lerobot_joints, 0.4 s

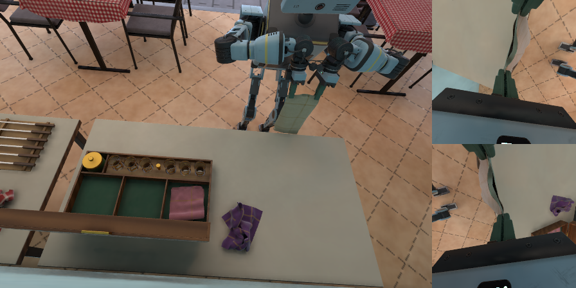R joints 134 25 -76 105 89 -98 -10, 498 -59 280, 33 7 -94, 94 0 33, 2. L joints 134 24 -76 105 89 -99 -9, 496 56 282, 33 -6 -94, -94 0 -33, 2. Torso joints 372. Base. Camera 1213 -401 1022, -50 2 -86, -6 100 6
{"right_j1.pos": 133.9, "right_j2.pos": 24.7, "right_j3.pos": -76.4, "right_j4.pos": 105.2, "right_j5.pos": 89.5, "right_j6.pos": -98.3, "right_j7.pos": -10.3, "right_grip.pos": 2, "left_j1.pos": 133.6, "left_j2.pos": 23.8, "left_j3.pos": -75.6, "left_j4.pos": 104.9, "left_j5.pos": 89.1, "left_j6.pos": -99.4, "left_j7.pos": -9.4, "left_grip.pos": 2, "t1.pos": 371.8, "forward.pos": 0.0, "left.pos": 0.0, "turn_left.pos": 0.0}

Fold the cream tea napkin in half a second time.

{"right_j1.pos": 132.9, "right_j2.pos": 22.8, "right_j3.pos": -76.8, "right_j4.pos": 96.7, "right_j5.pos": 88.1, "right_j6.pos": -97.7, "right_j7.pos": -16.9, "right_grip.pos": 0, "left_j1.pos": 132.5, "left_j2.pos": 21.9, "left_j3.pos": -76.1, "left_j4.pos": 96.4, "left_j5.pos": 87.8, "left_j6.pos": -98.6, "left_j7.pos": -16.0, "left_grip.pos": 5, "t1.pos": 371.8, "forward.pos": 0.0, "left.pos": 0.0, "turn_left.pos": 0.0}
